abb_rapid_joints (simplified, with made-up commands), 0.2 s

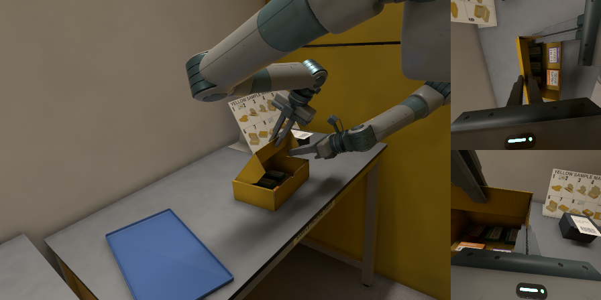R joints 21 35 -78 105 -46 -58 95, 565 -115 101, 92 18 -35, 18 -98 -2, 2. L joints 67 11 -102 108 35 -96 24, 553 -15 182, 49 12 -86, -84 -19 -51, 14. Torso joints 925. Base. Camera -135 725 584, 74 -56 -38, -64 -76 -12
T_ROB_R: MoveAbsJ [21.2,35.0,-77.9,105.2,-45.7,-58.3,94.8], v10, fine, tool0;
T_ROB_R: g_MoveTo 1.8;
T_ROB_L: MoveAbsJ [66.6,10.6,-101.8,107.6,35.5,-95.6,24.4], v10, fine, tool0;
T_ROB_L: g_MoveTo 14.1;
Set_torso [924.9];
Set_base [0.0,0.0,0.0];

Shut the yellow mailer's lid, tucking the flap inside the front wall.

T_ROB_R: MoveAbsJ [21.5,35.4,-77.9,105.9,-44.5,-57.9,94.5], v20, fine, tool0;
T_ROB_R: g_MoveTo 0.0;
T_ROB_L: MoveAbsJ [66.3,10.7,-102.2,106.6,34.8,-94.9,24.6], v30, fine, tool0;
T_ROB_L: g_MoveTo 12.2;
